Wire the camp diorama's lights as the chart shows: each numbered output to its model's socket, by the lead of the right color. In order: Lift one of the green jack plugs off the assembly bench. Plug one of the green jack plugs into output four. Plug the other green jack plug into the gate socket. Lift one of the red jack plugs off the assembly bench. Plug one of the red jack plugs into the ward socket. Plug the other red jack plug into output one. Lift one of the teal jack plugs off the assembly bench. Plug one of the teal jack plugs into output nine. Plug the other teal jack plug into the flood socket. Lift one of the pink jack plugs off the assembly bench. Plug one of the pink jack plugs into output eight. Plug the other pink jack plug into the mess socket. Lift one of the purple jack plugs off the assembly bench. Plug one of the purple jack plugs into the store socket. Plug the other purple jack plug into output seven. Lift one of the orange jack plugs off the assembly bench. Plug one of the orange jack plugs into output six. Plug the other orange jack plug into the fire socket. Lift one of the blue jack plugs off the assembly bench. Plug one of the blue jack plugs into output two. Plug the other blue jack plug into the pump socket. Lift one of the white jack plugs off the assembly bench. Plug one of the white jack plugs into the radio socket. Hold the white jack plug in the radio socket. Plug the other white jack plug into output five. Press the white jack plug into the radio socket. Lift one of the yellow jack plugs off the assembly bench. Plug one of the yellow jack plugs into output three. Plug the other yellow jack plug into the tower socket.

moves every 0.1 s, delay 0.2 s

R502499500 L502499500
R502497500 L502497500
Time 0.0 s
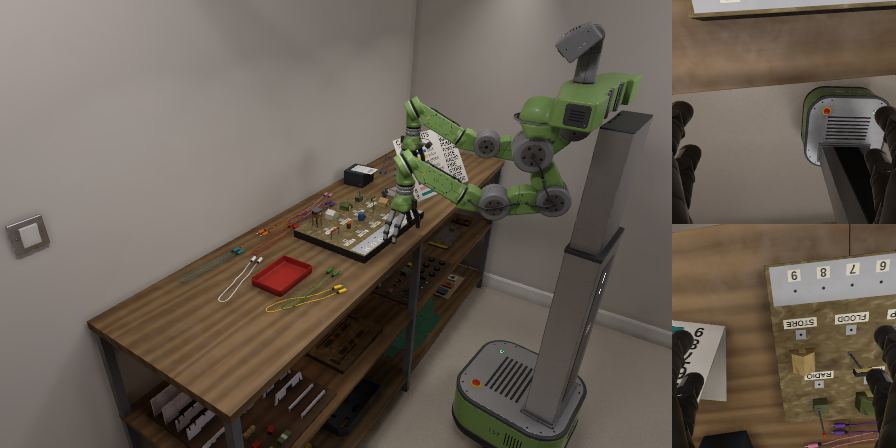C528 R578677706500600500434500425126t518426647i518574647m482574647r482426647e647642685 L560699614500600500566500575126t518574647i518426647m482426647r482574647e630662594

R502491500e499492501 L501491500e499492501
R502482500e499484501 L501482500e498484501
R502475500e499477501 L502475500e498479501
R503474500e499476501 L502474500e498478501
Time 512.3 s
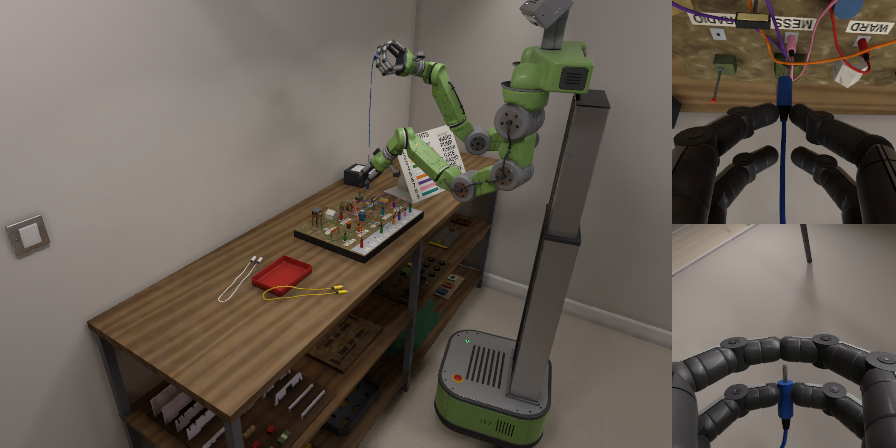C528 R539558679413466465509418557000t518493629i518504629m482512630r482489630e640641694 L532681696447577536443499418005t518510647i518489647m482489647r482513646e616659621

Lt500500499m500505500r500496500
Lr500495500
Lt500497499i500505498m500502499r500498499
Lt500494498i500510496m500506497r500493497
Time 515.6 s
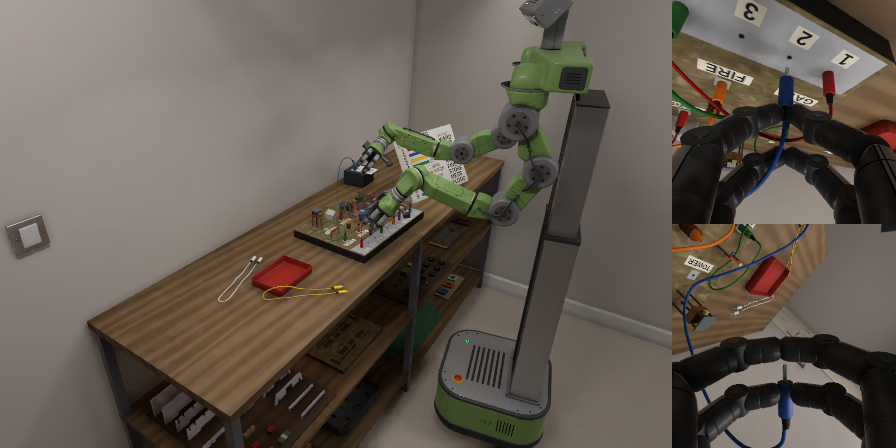C528 R526670681449538423543434439000t518493629i518504629m482512630r482489630e630655704 L532702634438577514483504402001t518509647i518492647m482496646r482507646e641668596

R501499500
R501499499
hold
hold
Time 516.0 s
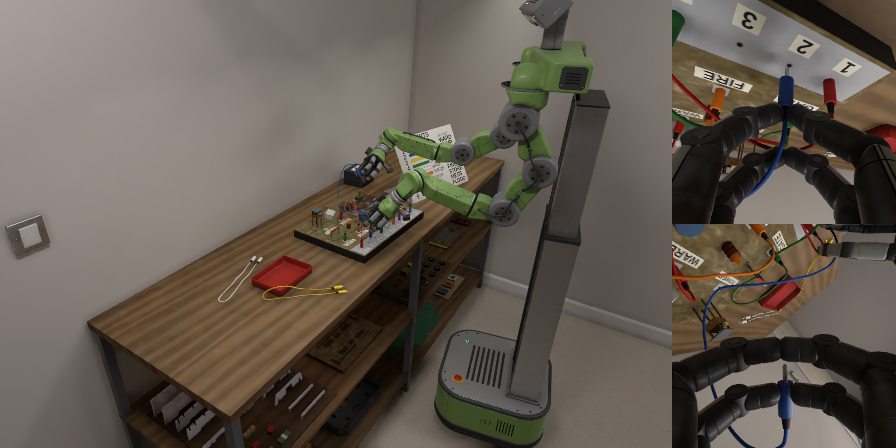C528 R528677683451542424550442436000t518493629i518504629m482512630r482489630e631657705 L532704634438577514483504402001t518509647i518492647m482496646r482507646e641669596

R501499501
hold
hold
hold
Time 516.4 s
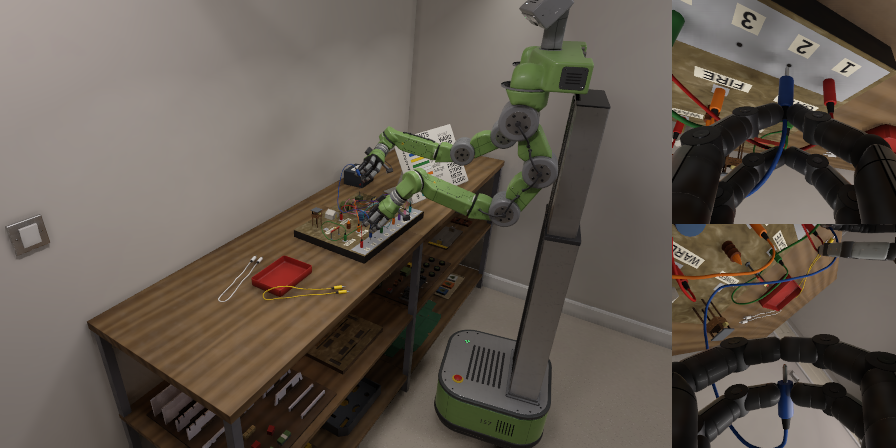C528 R528677684451542424550442436000t518493629i518504629m482512630r482489630e631657705 L532704634438577514483504402001t518509647i518492647m482496646r482507646e641669596

L500502500499501501500
L499505500499501502500
R501500500 L497506500
L495505500
L497504500
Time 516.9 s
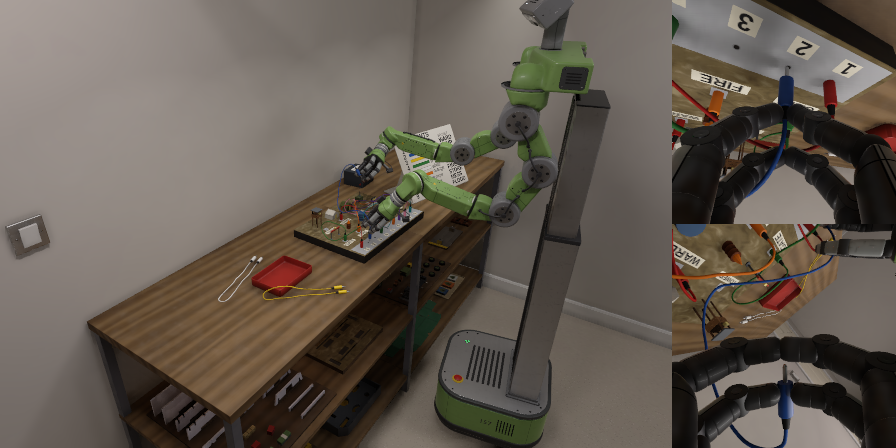C528 R528677684451542424550442436000t518493629i518504629m482512630r482489630e631657705 L531706634437577514482503402001t518509647i518492647m482496646r482507646e641669596

L501504500
L502503500
hold
hold
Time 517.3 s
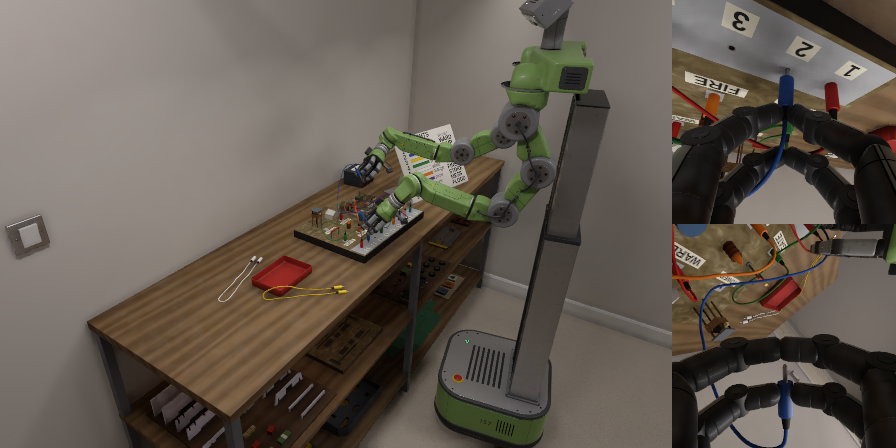C528 R528677684451542424550442436000t518493629i518504629m482512630r482489630e631657705 L530707634437576514482503402001t518509647i518492647m482496646r482507646e640669596

hold
hold
L501503500
L502505500
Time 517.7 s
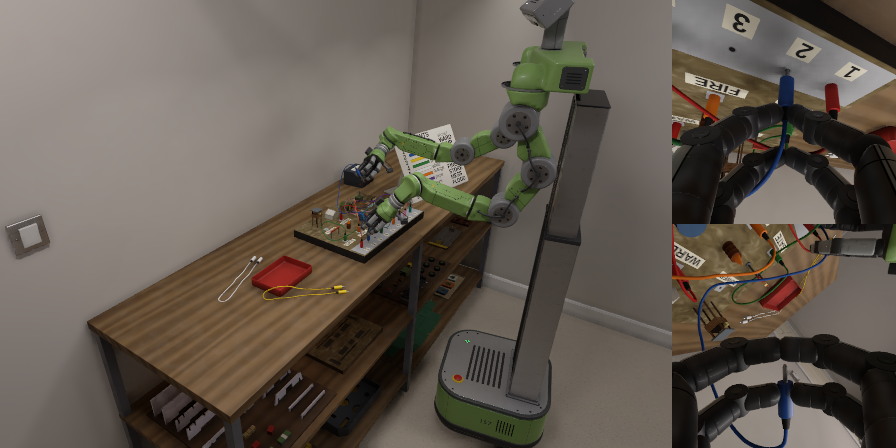C528 R528677684451542424550442436000t518493629i518504629m482512630r482489630e631657705 L530708634437576514482503402001t518509647i518492647m482496646r482507646e640669596

L502507499
L502508499
L502510499
L501510499
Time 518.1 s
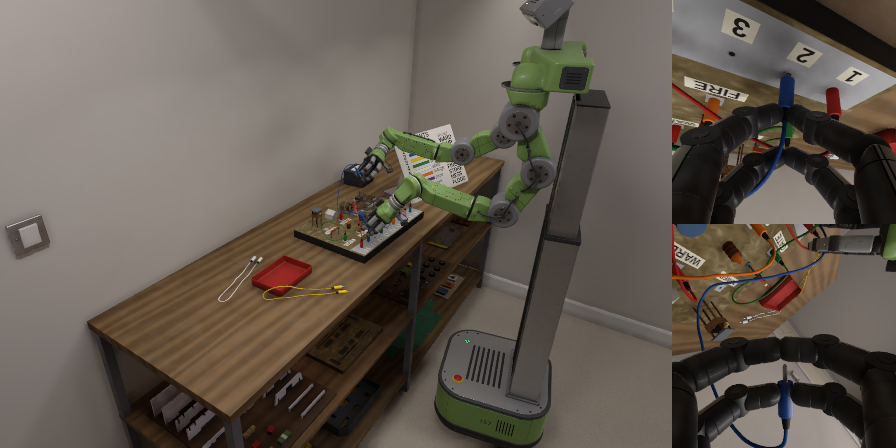C528 R528677684451542424550442436000t518493629i518504629m482512630r482489630e631656705 L530709635437576514482503402001t518509647i518492647m482496646r482507646e641670596

L501509499
hold
hold
R498501502505496507500
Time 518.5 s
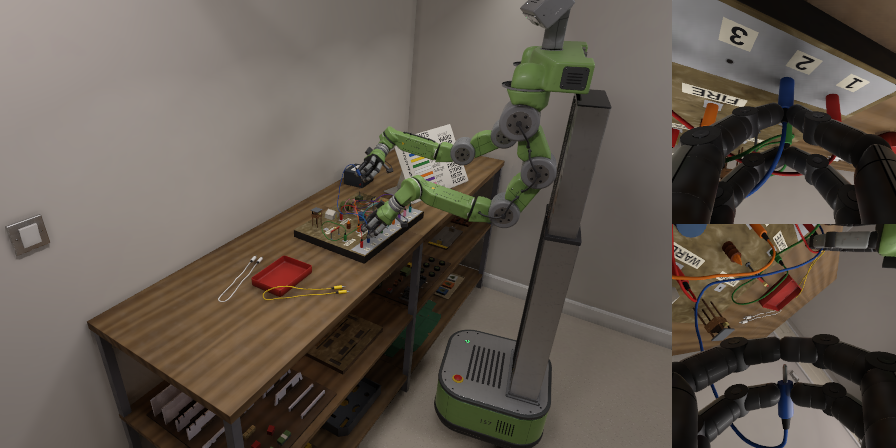C528 R528677684451542424550442436000t518493629i518504629m482512630r482489630e631656705 L530710635437576514482503402001t518509647i518492647m482496646r482507646e641670596

R497503504510491515500
R500504504511490518500
R503503503511491516500
R503502502507494510500
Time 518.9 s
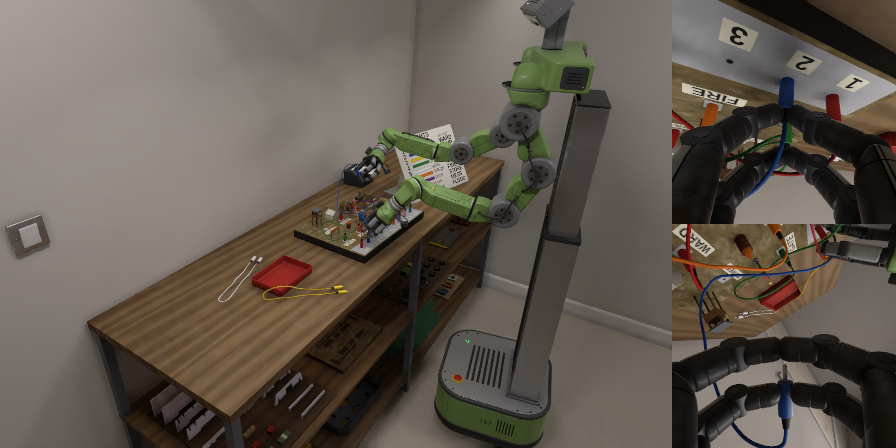C528 R527678685451542423563456436000t518493629i518504629m482512630r482489630e630656706 L530710635437576514482503402001t518509647i518492647m482496646r482507646e641670596

hold
hold
hold
hold
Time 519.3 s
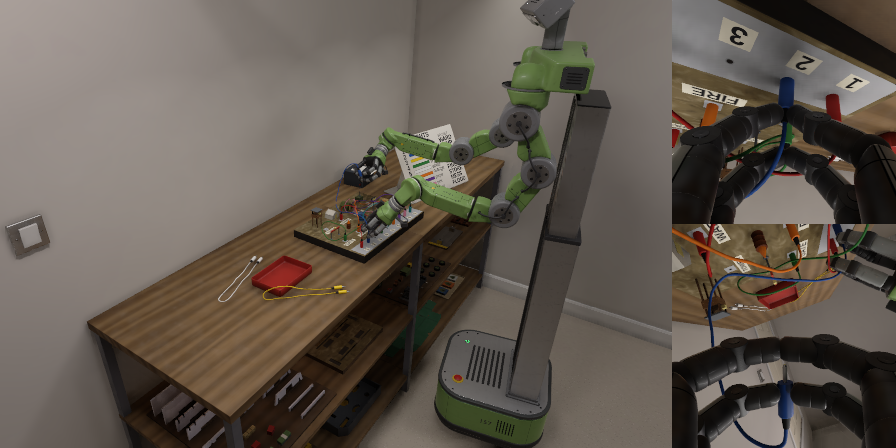C528 R528679686451542423572469438000t518493629i518504629m482512630r482489630e630657706 L530710635437576514482503402001t518509647i518492647m482496646r482507646e641670596

hold
R500500499
hold
hold
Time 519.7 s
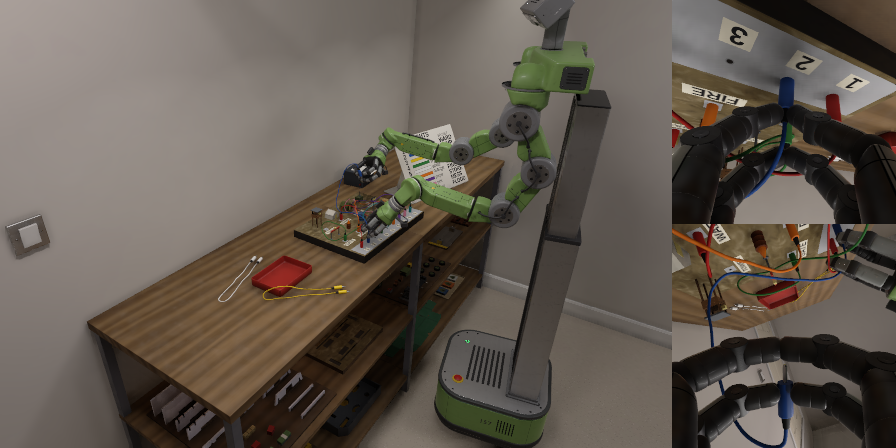C528 R528679686451542423572469437000t518493629i518504629m482512630r482489630e630657706 L530710635437576514482503402001t518509647i518492647m482496646r482507646e641670596

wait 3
L501504500t501494497i500511495m500508496r500492496
L502502499t501510500i500493499m500489500r500509500
L503500499t501526500i500473500m500469501r500529501
L504497499t500530500i500468500m500467501r500533501
L506492498t500526500i500470501m500470501r500529501
L511491497t500513499i500484499m500483499r500518499
